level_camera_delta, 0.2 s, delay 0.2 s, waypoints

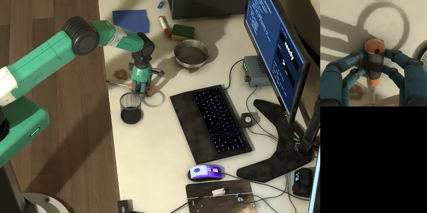R -30 1648 1397, 0 100 0, -29 0 -96, 25, tips 18 -18 146, 18 22 146, -18 21 146, -18 -20 146. Camera 2404, 2 78 62, 100 -3 0

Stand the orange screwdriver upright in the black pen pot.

R500482500500500500485t500515494i500479491m500480491r500520492
